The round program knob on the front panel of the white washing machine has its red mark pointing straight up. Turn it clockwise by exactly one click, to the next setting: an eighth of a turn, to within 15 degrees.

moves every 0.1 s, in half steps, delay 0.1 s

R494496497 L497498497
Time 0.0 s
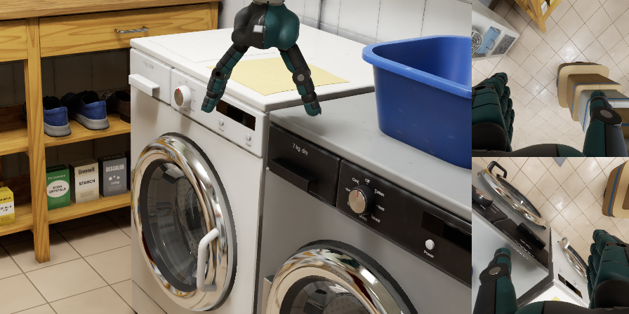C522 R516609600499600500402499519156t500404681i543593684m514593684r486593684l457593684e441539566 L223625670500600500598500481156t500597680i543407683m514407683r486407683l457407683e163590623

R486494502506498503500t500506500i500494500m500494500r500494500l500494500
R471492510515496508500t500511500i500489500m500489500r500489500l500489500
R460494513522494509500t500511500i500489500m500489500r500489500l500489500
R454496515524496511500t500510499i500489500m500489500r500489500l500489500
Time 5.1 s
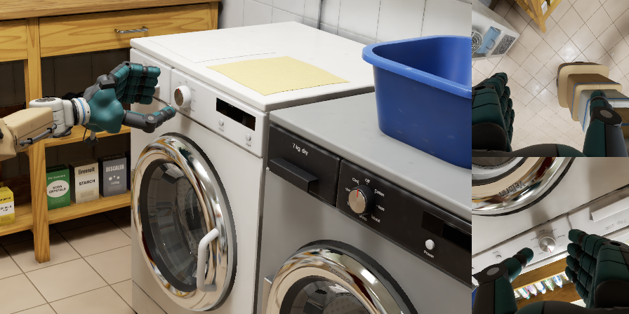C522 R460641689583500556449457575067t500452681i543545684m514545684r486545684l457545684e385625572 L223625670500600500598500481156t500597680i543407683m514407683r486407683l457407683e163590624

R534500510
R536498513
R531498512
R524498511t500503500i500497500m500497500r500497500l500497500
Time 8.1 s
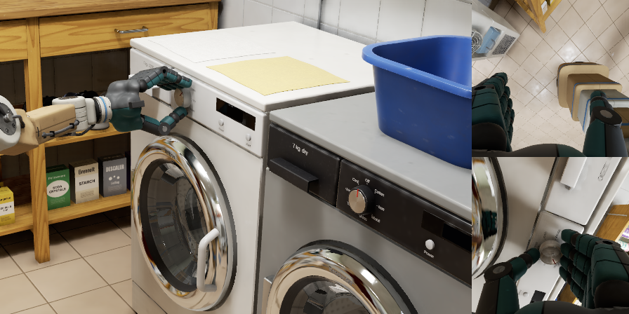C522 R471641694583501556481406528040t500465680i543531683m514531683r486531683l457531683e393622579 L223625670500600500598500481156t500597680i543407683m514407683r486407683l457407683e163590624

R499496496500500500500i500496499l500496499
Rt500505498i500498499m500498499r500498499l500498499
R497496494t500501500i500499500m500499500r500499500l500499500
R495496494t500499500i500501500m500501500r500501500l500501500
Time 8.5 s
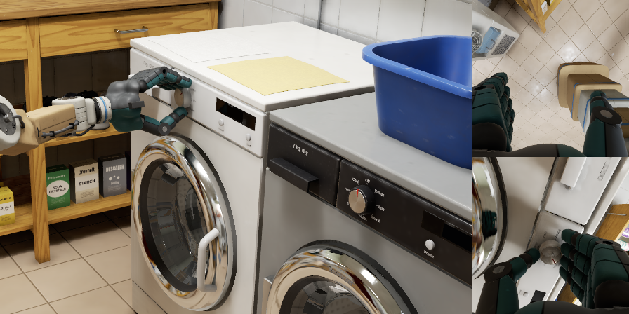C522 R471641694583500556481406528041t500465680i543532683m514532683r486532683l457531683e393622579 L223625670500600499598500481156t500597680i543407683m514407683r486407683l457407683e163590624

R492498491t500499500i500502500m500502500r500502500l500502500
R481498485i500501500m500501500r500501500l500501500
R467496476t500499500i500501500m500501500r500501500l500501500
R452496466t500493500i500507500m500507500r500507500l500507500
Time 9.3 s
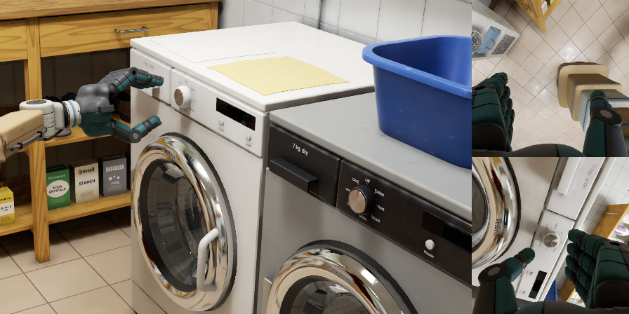C522 R454641683583501556482406528069t500452680i543547684m514547684r486547684l457547684e382626567 L223625670500600499598500481156t500597680i543407683m514407683r486407683l457407683e163590624

R465498475
R478498485
R488498490
hold
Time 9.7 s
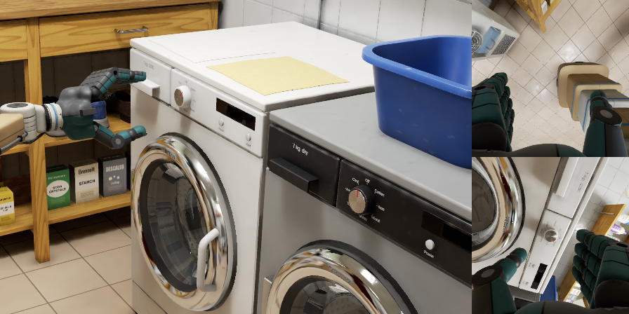C522 R447641678583501556482406528097t500437680i543561684m514561684r486561684l457561684e374627561 L223625670500600499598500481156t500597680i543407683m514407683r486407683l457407683e163590624

hold
hold
R500498497
hold
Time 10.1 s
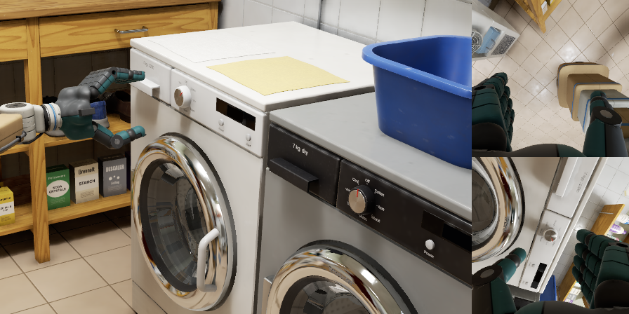C522 R447641678583500556481406528099t500436680i543561684m514561684r486561684l457561684e373627560 L223625670500600499598500481156t500597680i543407683m514407683r486407683l457407683e163590624

hold
hold
hold
hold
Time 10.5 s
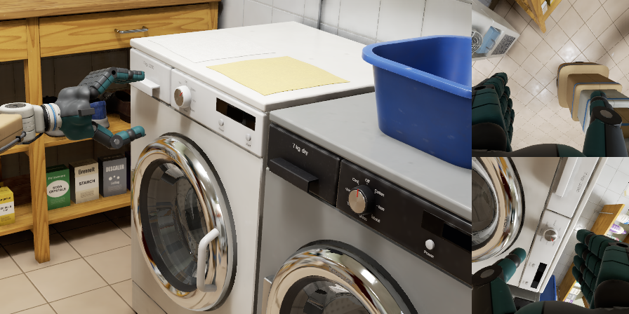C522 R447641677583500556481406528099t500436680i543561684m514561684r486561684l457561684e373627560 L223625670500600500598500481156t500597680i543407683m514407683r486407683l457407683e163590624

done
